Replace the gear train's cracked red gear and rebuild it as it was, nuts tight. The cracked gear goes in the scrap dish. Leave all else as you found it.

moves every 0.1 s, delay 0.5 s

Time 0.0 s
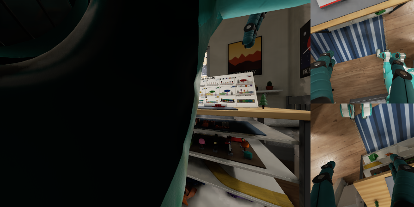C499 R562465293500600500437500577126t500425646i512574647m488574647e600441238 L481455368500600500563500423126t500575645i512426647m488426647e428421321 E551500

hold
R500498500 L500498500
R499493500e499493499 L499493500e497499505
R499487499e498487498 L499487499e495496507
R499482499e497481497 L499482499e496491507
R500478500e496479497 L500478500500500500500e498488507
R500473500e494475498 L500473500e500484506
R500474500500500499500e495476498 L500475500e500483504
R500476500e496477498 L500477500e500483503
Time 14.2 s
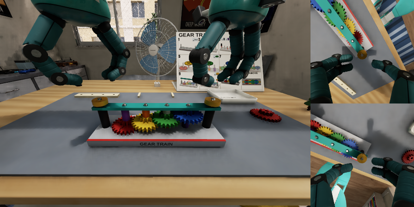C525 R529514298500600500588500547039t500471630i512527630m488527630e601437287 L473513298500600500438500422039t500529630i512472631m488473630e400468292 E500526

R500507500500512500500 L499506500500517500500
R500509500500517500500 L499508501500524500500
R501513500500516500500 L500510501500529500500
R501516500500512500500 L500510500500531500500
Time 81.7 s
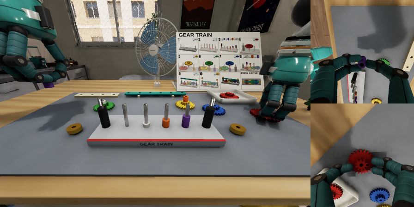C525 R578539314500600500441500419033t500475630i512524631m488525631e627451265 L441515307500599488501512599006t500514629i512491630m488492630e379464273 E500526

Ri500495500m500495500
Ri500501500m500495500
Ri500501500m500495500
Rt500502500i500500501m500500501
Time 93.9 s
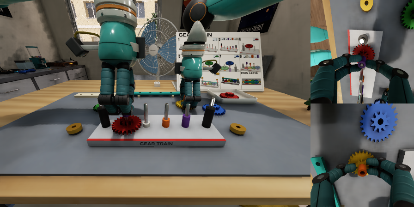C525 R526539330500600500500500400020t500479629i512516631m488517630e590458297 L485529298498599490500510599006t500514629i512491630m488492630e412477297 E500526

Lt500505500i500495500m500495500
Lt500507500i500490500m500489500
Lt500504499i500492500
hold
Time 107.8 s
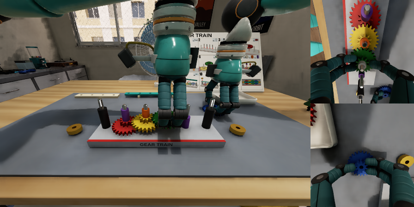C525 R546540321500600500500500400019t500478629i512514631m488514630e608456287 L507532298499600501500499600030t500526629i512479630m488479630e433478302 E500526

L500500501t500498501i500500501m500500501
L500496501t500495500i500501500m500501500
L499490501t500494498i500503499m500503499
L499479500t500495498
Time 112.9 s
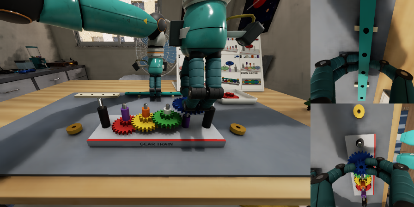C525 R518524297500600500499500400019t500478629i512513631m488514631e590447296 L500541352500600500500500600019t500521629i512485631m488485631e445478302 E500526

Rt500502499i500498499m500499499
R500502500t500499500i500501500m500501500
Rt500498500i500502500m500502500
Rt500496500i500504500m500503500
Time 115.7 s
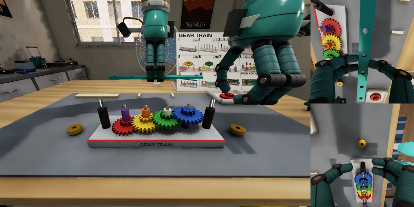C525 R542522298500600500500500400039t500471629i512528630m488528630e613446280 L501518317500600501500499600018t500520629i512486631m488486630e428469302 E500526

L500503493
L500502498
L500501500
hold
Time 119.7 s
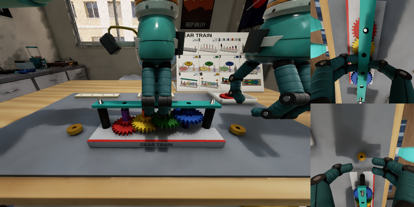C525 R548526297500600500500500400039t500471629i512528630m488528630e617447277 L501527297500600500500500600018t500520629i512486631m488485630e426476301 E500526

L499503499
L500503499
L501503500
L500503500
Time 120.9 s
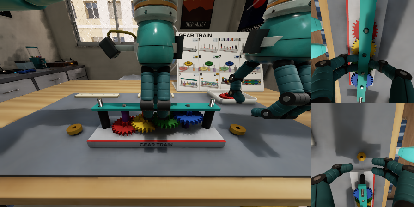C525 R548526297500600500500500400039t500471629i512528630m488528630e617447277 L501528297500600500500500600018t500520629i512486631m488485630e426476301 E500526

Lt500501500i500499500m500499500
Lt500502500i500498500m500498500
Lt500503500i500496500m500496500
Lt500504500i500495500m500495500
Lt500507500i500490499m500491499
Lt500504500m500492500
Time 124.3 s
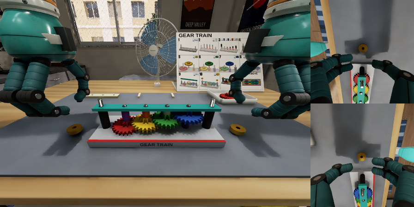C525 R548526297500600500500500400039t500471629i512528630m488528630e617447276 L456526297500600500501500600039t500529629i512472630m488472631e383471278 E500526

R500508500 L499509501
R499516500 L500517501
R498522500 L500523501
R499526501e494510508 L500526501
R500525501 L499524502e500509499
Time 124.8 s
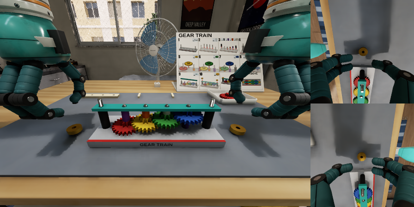C525 R548526297500600500500500400039t500471629i512528630m488528630e617448277 L455526297500600500501500600039t500529629i512472630m488472631e383471278 E500526

R500517500 L499517501
R499509499t500506500i500496500m500496500 L499508501t500494500i500504500m500504500
R499506499t500507500i500495500m500495500 L499505499i500505500m500505500
R500504500 L499503499i500505500m500505500
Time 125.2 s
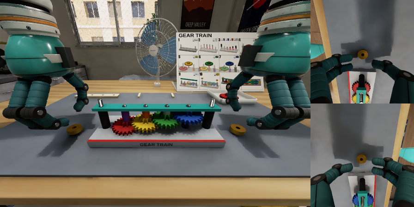C525 R548534297500600500500500400039t500471629i512528630m488528630e616452279 L455534297500600500501500600040t500529629i512472630m488472631e383476277 E500526

Ri500495500m500495500 Li500505500m500505500
R500502500t500496500i500495500m500495500 L500501500t500499500i500505500m500505500
R500502500i500495500 L500501500t500498500i500505500m500505500
R500502500i500495500m500495500 Lt500498500i500505500m500505500
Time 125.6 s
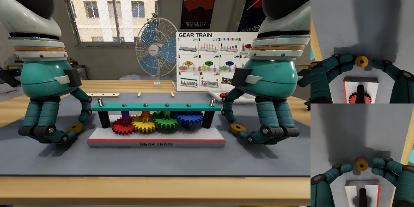C525 R547540297500600500500500400035t500474629i512526630m488526630e615454281 L455540298500600500501500600036t500526630i512474630m488474631e383478277 E500526

R500501500i500495500m500495500 L500501500t500497500i500505500m500505500
Ri500495500 Lt500501500i500500501m500505500
Ri500495500m500495500 Lt500500499i500501500m500501500
Ri500495500m500495500 Lt500498499i500502499m500501499
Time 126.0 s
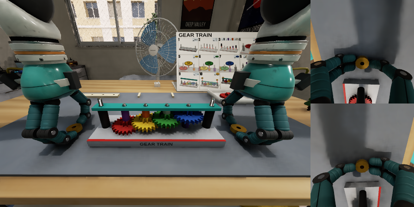C525 R547541297500600500500500400027t500476629i512520630m488520630e615455281 L455541298500600500501500600026t500523630i512480630m488480631e383478277 E500526

Ri500495500m500495500 Lt500496498i500503498
Ri500495500m500495500 Lt500497499i500502499
R500499500t500506500i500500499m500500499 L500499500t500497499i500503499m500503499
R500496501t500508499i500499499m500499499 L500495499
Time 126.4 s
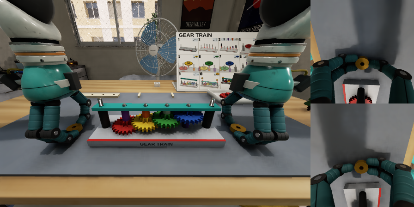C525 R547542297500600500500500400025t500473629i512515630m488516630e615455281 L455541298500600500501500600022t500522630i512482631m488484631e383478277 E500526

R500490501t500509497i500499498 L500489500
R499479501500499500500t500508497i500495498m500495498 L500479501500499500500
R498469500500497500500 L501469501500497500500
R494462499500492499500 L505462501499492500500
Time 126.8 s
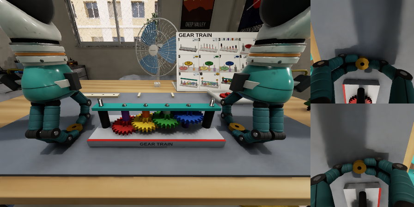C525 R547542297500600500500500400021t500472630i512511631m488511631e615455281 L455541298500600500501500600021t500521629i512483630m488484631e383478277 E500526

R491461498500486499500 L510460501499486501500
R486468499500479499500 L515467500499478501500
R483478500499473499500 L518477500499472501500
R481488500499470498500e482493514 L520488500499469501500e519494517
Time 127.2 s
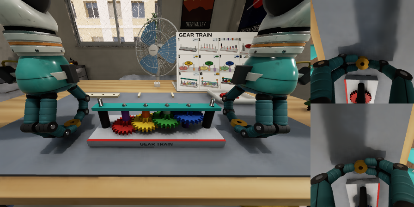C525 R547533297500600500502500400019t500477630i512512631m488513631e616450279 L455533298500600500499500600020t500521629i512483631m488484631e383474277 E500526

R480495500500469498500e481495515 L521495500499469501500t500497499i500503499
R480499499500474499500 L522499499499473501500t500496499
R481501499499480500500 L522501499500480501500i500504499m500503499
R486502500499487500500 L518503500500488500500m500504499
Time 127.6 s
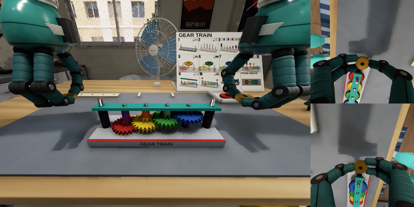C525 R541519297501600500531500405019t500477630i512512631m488513631e612445281 L461519298499600499468501595020t500521629i512483631m488484631e388469283 E500526

R491502500500493500500 L512502501500493500500m500503499
R495501500 L506501500t500497499
R497501500 L503501500
R499500500500500500500
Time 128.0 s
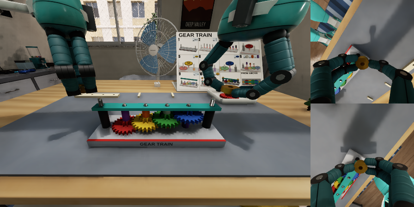C525 R534518297503600501563499422019t500477630i512512631m488513631e604444287 L469518298498600497437501577020t500521629i512483631m488484631e397468290 E500526

hold
hold
R499502500 L499502500500499500500
R498505501 L499505499
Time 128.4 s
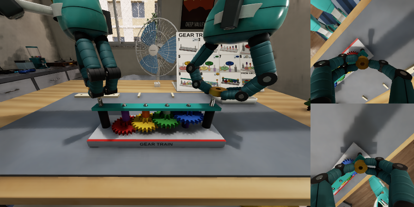C525 R530519297503600501570498429019t500477630i512512631m488513631e601445289 L473518298498600497430501571020t500521630i512484631m488484631e401469292 E500526

R499506501 L499507499
R500506501 L500506500
R500506500 L500505500
R500505500 L500504500
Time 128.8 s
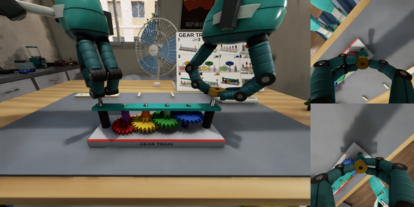C525 R530519297503600501570498429019t500477630i512512631m488513631e601445289 L473519298498600497430501571020t500521630i512484631m488484631e401469292 E500526

L500503500
L500501500
hold
hold
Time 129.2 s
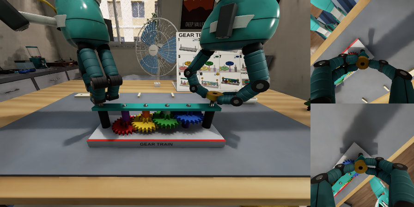C525 R530522297503600501570498429019t500477630i512512631m488513631e600446290 L473521298498600497429501571020t500521630i512484631m488484631e400471292 E500526

R501502500 L500502500
R501504500500504500500 L500505499500504500500
R500503500501524500500 L500504499500525499500
R500502499502546500500e499496500 L500502500499546498500
R499501499502556501500 L500502500499557499500i500503498
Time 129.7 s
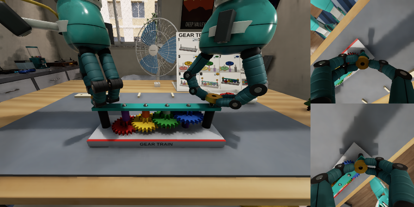C525 R530523297503600501570498429019t500477630i512512631m488513631e600447290 L473522298498600497429501571020t500521630i512484631m488484631e400471292 E500526

R499501499502558501500 L500502500499559499500t500496499i500504498
R500501499501559501500e498498500 L500502500499559499500m500503499
R500500500501559500500 L500501500499559498500
R500501500501559500500 L500501500499560498500
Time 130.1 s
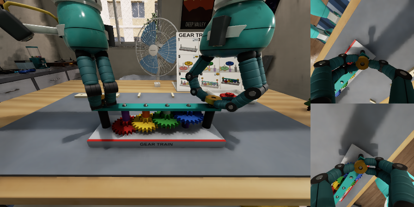C525 R530524297503600501541500409018t500476630i512512631m488512631e600447290 L473523298499600498458502591020t500521629i512484631m488485631e400472291 E500526

R500501500502559500500e499495500 L500501501499560499500
R500501500502559500500 L501501501499559499500
R500501500502559500500 L501501501499559499500e501497501
R500501500501559501500 L501501500499559498500
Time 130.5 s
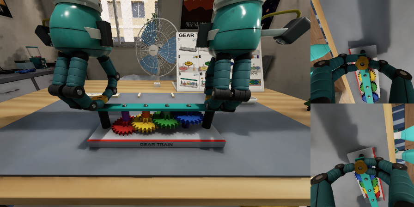C525 R529523297503600501447502415018t500476630i512512631m488512631e600446290 L473523298499600498552503585019t500520629i512484631m488485631e400472291 E500526

R500500500501559501500e498498500 L501501500499559498500
R501500500502559500500 L501500500499559498500
R501500500502559500500e498495499 L501500500499559498500e501498500
R501500500502559501500 L502500500500559498500
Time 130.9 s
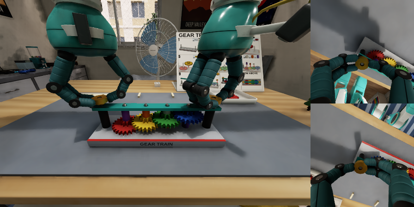C525 R528524297503600501403503475018t500476630i512512631m488513631e598444291 L473523298498600497597502525019t500520629i512484631m488484631e400472292 E500526

R501500500502559501500 L502501500500559498500
R502500500501559501500e500497498 L502501500499559499500
R502500500501559500500 L502500500499559499500
R502500499502559500500 L502500500499559498500
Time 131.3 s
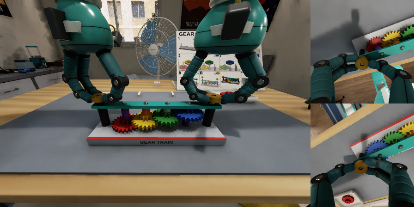C525 R529523298503600501426502567018t500477630i512512631m488513631e598443291 L473523298499600497574499433019t500520630i512484630m488484631e400472292 E500526

R502500499502559500500e500495499 L502500500499559498500
R502500499502558501500 L502500500499559499500
R502500498502559501500 L502501500499560499500
R502500498502559501500e500495498 L502501500499559498500
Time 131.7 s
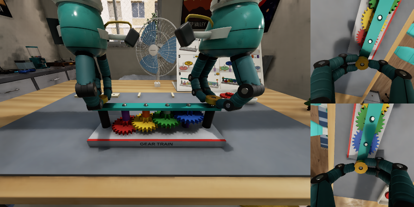C525 R529523298503600500494500600018t500477630i512512631m488513631e598442290 L473523298498600498507498400019t500520630i512484630m488484631e400472292 E500526

R502500498501555500500t500504499i500496498m500496498 L501500499499555498500t500497498i500502499e499497500
R501499499501535500500t500501499i500499499m500498499 L501499499499535499500t500498500i500501500m500501500
R501498499500509500500t500499500i500501500m500501500 L501499500500509500500t500501500i500499500m500499500
R500498500499477500500t500498500i500502500m500502500 L501499500501477501500t500502500i500498500m500497500
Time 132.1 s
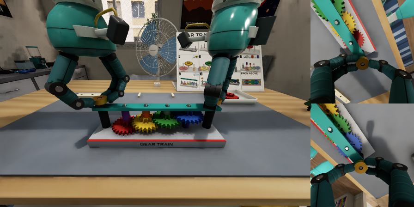C525 R530524298503600501573497569018t500477630i512512631m488513631e598441289 L473524298498600498427497431019t500521630i512485630m488485630e401472292 E500526

R500499501499453500500t500497500i500503500m500504500 L500498500501453501500t500503500i500496500m500496500
R499499501499442500500t500496500i500504500m500505500e501503501 L501499500501443501500t500504500i500495500m500495500
R499499500499441500500t500492500i500513499m500513499 L501500500501441501500t500507500i500491500m500491500
R498499500498441500500t500495500m500511499 L500500500501440501500t500504499
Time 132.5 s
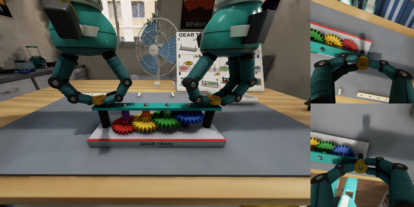C525 R530523298503600501597497525020t500476630i512513631m488513631e598439289 L473523298499600497403498475020t500522630i512484631m488485631e400471292 E500526

R499501500498440500500t500500499m500508499e500503502 L500501500501440501500t500501499
R499501500499440500500t500504500i500503500m500503500 L499500501501441501500
R499500500499441500500t500504500 L499500500501441501500e499498500
R499499499499441500500t500502500 L499500500501440501500
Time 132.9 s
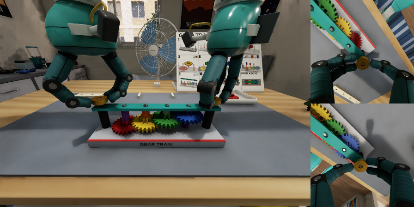C525 R530523298502600501552498585031t500471630i512518631m488519631e599441289 L474523298499600498448498415031t500527630i512479631m488479631e400471291 E500526

R499500499499440500500e501501500 L499501500501440501500
R500501499499441500500 L499500500501441501500
R499501499499441500500 L500499500501441500500
R500501498498440500500 L500500500500440500500
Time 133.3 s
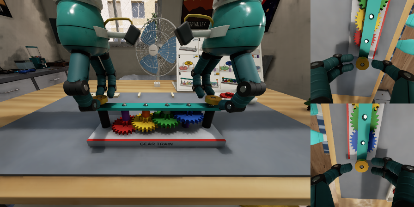C525 R529523298502600501467500594038t500471630i512527631m488527631e599442290 L474523298499600498533499406037t500528629i512474631m488474631e400471291 E500526

R500499498499441500500e501503500 L500499500500441501500
R500500499499441500500 L500500500501441501500
R500500500499441500500e501501500 L500499499501441501500e499498501
R501500500500441500500 L499499499501440500500
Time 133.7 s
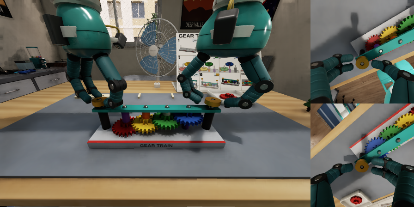C525 R529524297501600501406501534037t500472629i512527631m488527631e600444290 L473524298499600499594500466037t500528629i512474631m488474631e400472291 E500526

R501500499500440500500 L500500500500440500500
R501500499499440500500e501503500 L501500500500441500500
R501500500499441500500 L501501500500441501500
R501499501500441500500e502501499 L500500500500440501500e501498500
